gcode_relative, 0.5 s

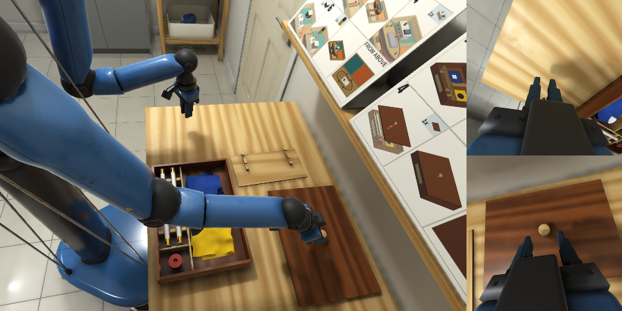R 697 -250 878, 64 2 -76, 3 -100 0, 51. L 328 260 896, 0 0 -100, 48 -88 0, 18. Base. Camera 295 -492 1619, 20 58 -79, 98 -16 13

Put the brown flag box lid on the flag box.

T1 G91 G1 X25.6 Y1.6 Z-35.3
